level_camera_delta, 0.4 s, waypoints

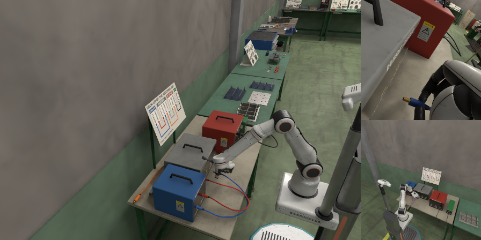R 231 1254 1321, -12 99 10, 52 -2 85, 1, tips 25 50 154, 26 80 156, 9 64 89, -14 61 79, -31 59 72. Base. Camera 1318, -1 52 85, 100 3 0

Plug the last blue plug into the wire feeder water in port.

R476500511500499500499t502519490i504482490m500500500r500500500l501500500 B500500500
